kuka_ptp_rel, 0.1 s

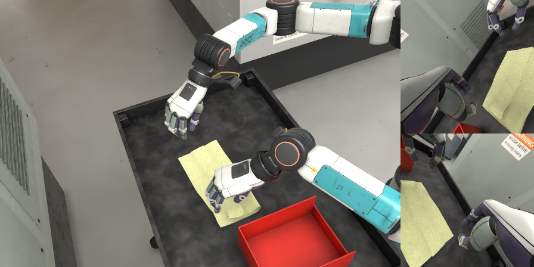R joints 87 50 -70 84 76 -57 4, 690 -236 946, 14 0 -99, 87 48 12, 23, tips 15 29 121, 21 66 123, 4 69 123, -13 70 119, -28 71 108. L joints 92 25 -78 87 55 -66 40, 676 0 947, 14 0 -99, -91 40 -13, 30, tips 15 -26 122, 21 -71 123, 4 -69 123, -13 -70 119, -27 -71 108. Torso joints 304. Camera 853 438 1698, -19 -64 -74, -93 36 -8

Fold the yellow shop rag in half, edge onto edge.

R: PTP_REL {A1 -0.83, A2 -0.17, A3 0.90, A4 -1.10, A5 3.99, A6 -0.03, A7 -7.87}
R: GRIP(28.2)
L: PTP_REL {A1 -0.44, A2 0.37, A3 0.09, A4 -0.30, A5 2.64, A6 2.26, A7 -6.56}
L: GRIP(26.8)
L: SET_thumb({thumb_x -0.5, thumb_y 1.9, thumb_z 1.4})
L: SET_index({index_x 0.0, index_y -1.8, index_z 0.5})
